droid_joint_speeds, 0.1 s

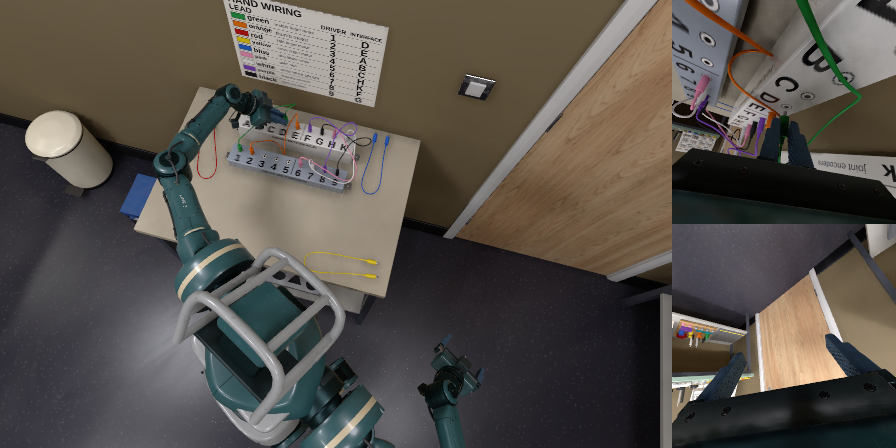R joints 80 89 -109 137 -159 50 -104, 410 -329 99, 71 0 -71, 0 100 0, 110. L joints 58 75 -67 54 131 -58 -72, 526 574 112, 59 -38 -71, 54 84 0, 12. Torso joints 387. Base. Camera 63 -134 1344, 26 24 -93, 74 -68 3

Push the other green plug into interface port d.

[0.00, 0.00, 0.00, 0.00, 0.00, 0.00, 0.00, 0.00, -0.08, 0.02, 0.01, 0.01, 0.06, 0.03, -0.06, 1.00, 0.000, 0.000, 0.000, 0.00]
